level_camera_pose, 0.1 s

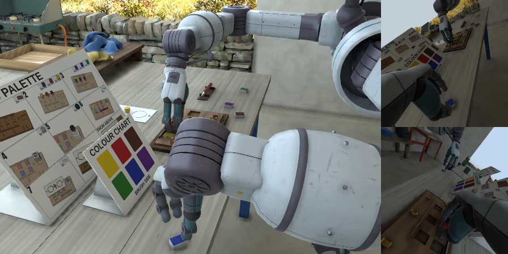R -46 501 945, 0 100 0, -25 0 -97, 16, tips 22 39 153, 30 76 154, 6 75 154. L -24 479 501, 0 100 0, 46 0 -89, 39, tips 21 -28 153, 30 -88 154, 5 -88 154. Base. Camera 540, 0 48 88, 100 1 0
R489625486500600500475500403016t500500500i500500500m500500500 L494620375500600500546500411039t500500500i500500500m500500500 B500500500

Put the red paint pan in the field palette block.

R489626486500600500475500403002t501509497i500495498m500496498 L494620375500600500546500411040t500499500
